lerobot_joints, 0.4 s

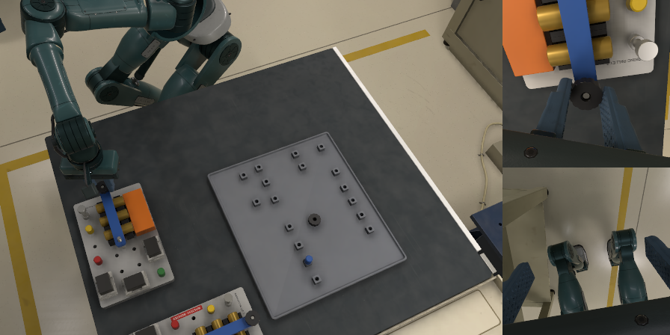R joints 104 15 -70 89 -76 114 -101, 416 -29 228, 0 0 -100, 0 -100 0, 110. L joints 108 -14 101 93 73 82 -24, 430 459 78, -1 0 -100, 79 -61 -1, 29. Torso joints 166. Base. Camera 516 1039 1034, -35 -37 -86, -77 63 4
{"right_j1.pos": 104.1, "right_j2.pos": 15.3, "right_j3.pos": -69.8, "right_j4.pos": 88.5, "right_j5.pos": -75.8, "right_j6.pos": 113.7, "right_j7.pos": -101.3, "right_grip.pos": 100, "left_j1.pos": 107.5, "left_j2.pos": -14.0, "left_j3.pos": 101.3, "left_j4.pos": 92.9, "left_j5.pos": 72.5, "left_j6.pos": 82.4, "left_j7.pos": -23.8, "left_grip.pos": 26, "t1.pos": 165.6, "forward.pos": 0.0, "left.pos": 0.0, "turn_left.pos": 0.0}

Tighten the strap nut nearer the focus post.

{"right_j1.pos": 104.1, "right_j2.pos": 15.3, "right_j3.pos": -69.8, "right_j4.pos": 88.5, "right_j5.pos": -75.8, "right_j6.pos": 113.7, "right_j7.pos": -101.3, "right_grip.pos": 100, "left_j1.pos": 109.6, "left_j2.pos": -13.8, "left_j3.pos": 103.8, "left_j4.pos": 93.3, "left_j5.pos": 70.7, "left_j6.pos": 80.1, "left_j7.pos": -55.9, "left_grip.pos": 24, "t1.pos": 165.5, "forward.pos": 0.0, "left.pos": 0.0, "turn_left.pos": 0.0}
